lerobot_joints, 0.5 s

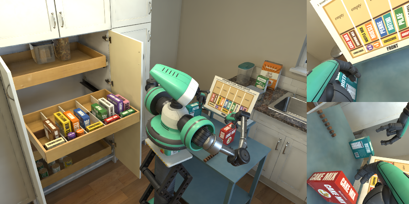R joints 51 29 -45 94 72 -69 -66, 534 -24 1086, 49 9 -87, -19 98 0, 65, tips 15 7 125, 24 87 126, 6 87 125, -10 40 66, -21 39 60. L joints 70 70 -70 116 51 -75 77, 502 286 1103, 6 -12 -99, -90 -44 0, 65, tips 15 -7 125, 23 -87 126, 6 -88 126, -10 -41 66, -21 -39 59. Torso joints 389. Base. Camera -797 -1000 2153, 47 73 -50, 85 -52 4
{"right_j1.pos": 50.9, "right_j2.pos": 28.6, "right_j3.pos": -44.9, "right_j4.pos": 94.3, "right_j5.pos": 71.9, "right_j6.pos": -68.7, "right_j7.pos": -66.5, "right_grip.pos": 68, "right_thumb_x.pos": 14.7, "right_thumb_y.pos": 6.7, "right_thumb_z.pos": 124.7, "right_index_x.pos": 23.9, "right_index_y.pos": 86.9, "right_index_z.pos": 125.7, "right_middle_x.pos": 5.9, "right_middle_y.pos": 86.9, "right_middle_z.pos": 125.2, "right_ring_x.pos": -9.5, "right_ring_y.pos": 40.1, "right_ring_z.pos": 65.9, "right_little_x.pos": -21.4, "right_little_y.pos": 38.7, "right_little_z.pos": 59.6, "left_j1.pos": 69.8, "left_j2.pos": 70.0, "left_j3.pos": -69.7, "left_j4.pos": 115.9, "left_j5.pos": 50.5, "left_j6.pos": -75.2, "left_j7.pos": 76.8, "left_grip.pos": 68, "left_thumb_x.pos": 14.9, "left_thumb_y.pos": -6.8, "left_thumb_z.pos": 124.7, "left_index_x.pos": 23.5, "left_index_y.pos": -87.1, "left_index_z.pos": 125.6, "left_middle_x.pos": 6.1, "left_middle_y.pos": -87.5, "left_middle_z.pos": 125.6, "left_ring_x.pos": -9.8, "left_ring_y.pos": -40.5, "left_ring_z.pos": 66.2, "left_little_x.pos": -21.3, "left_little_y.pos": -38.6, "left_little_z.pos": 59.2, "t1.pos": 389.2, "forward.pos": 0.0, "left.pos": 0.0, "turn_left.pos": 0.0}

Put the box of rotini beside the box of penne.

{"right_j1.pos": 59.6, "right_j2.pos": 8.1, "right_j3.pos": -48.8, "right_j4.pos": 60.3, "right_j5.pos": 70.6, "right_j6.pos": -61.3, "right_j7.pos": -79.4, "right_grip.pos": 68, "right_thumb_x.pos": 14.8, "right_thumb_y.pos": 6.4, "right_thumb_z.pos": 124.7, "right_index_x.pos": 23.9, "right_index_y.pos": 87.1, "right_index_z.pos": 125.7, "right_middle_x.pos": 5.9, "right_middle_y.pos": 87.1, "right_middle_z.pos": 125.2, "right_ring_x.pos": -9.6, "right_ring_y.pos": 40.1, "right_ring_z.pos": 65.8, "right_little_x.pos": -21.2, "right_little_y.pos": 38.7, "right_little_z.pos": 59.6, "left_j1.pos": 68.4, "left_j2.pos": 65.8, "left_j3.pos": -69.7, "left_j4.pos": 104.3, "left_j5.pos": 44.6, "left_j6.pos": -81.4, "left_j7.pos": 88.5, "left_grip.pos": 68, "left_thumb_x.pos": 15.0, "left_thumb_y.pos": -6.5, "left_thumb_z.pos": 124.7, "left_index_x.pos": 23.5, "left_index_y.pos": -87.3, "left_index_z.pos": 125.5, "left_middle_x.pos": 6.0, "left_middle_y.pos": -87.7, "left_middle_z.pos": 125.7, "left_ring_x.pos": -9.9, "left_ring_y.pos": -40.5, "left_ring_z.pos": 65.4, "left_little_x.pos": -21.1, "left_little_y.pos": -38.7, "left_little_z.pos": 59.3, "t1.pos": 389.3, "forward.pos": 0.0, "left.pos": -0.1, "turn_left.pos": 0.0}
